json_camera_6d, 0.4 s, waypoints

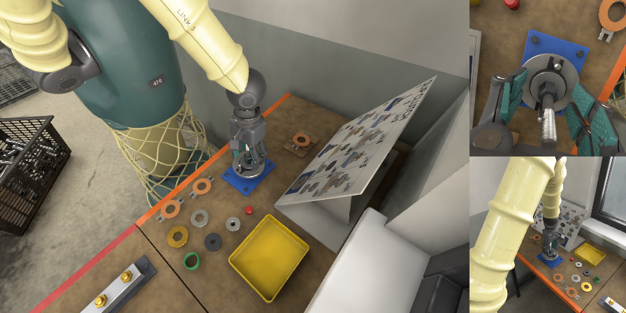R 40 -2 639, 7 61 79, -73 -51 46, 64. Base. Camera 588, -7 -61 -79
{"arm": {"position": [0.040, -0.002, 0.639], "rotation": [-0.678, 0.609, -0.412, -0.732, -0.505, 0.457], "gripper": 0.064}, "base": [0.000, 0.000, 0.000]}

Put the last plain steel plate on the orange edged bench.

{"arm": {"position": [0.040, 0.002, 0.642], "rotation": [-0.677, 0.609, -0.412, -0.732, -0.505, 0.457], "gripper": 0.061}, "base": [0.000, 0.000, 0.000]}
